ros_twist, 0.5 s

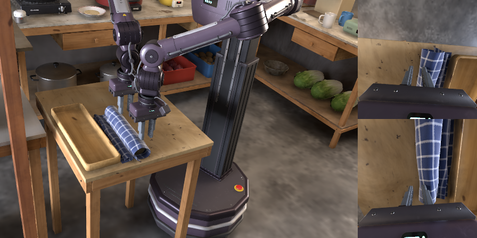R 495 -94 54, 0 0 -100, 94 -34 0, 22. L 554 61 53, -1 0 -100, 94 -34 -1, 23. Camera 1340 706 774, -70 -47 -54, -61 78 12

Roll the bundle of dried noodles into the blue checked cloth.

right_twist: {linear: {x: 0.008, y: -0.003, z: 0.000}, angular: {x: 0.00, y: 0.00, z: 0.00}}
right_gripper: {position: 0.023}
left_twist: {linear: {x: 0.007, y: -0.004, z: 0.000}, angular: {x: 0.00, y: 0.00, z: 0.00}}
left_gripper: {position: 0.023}
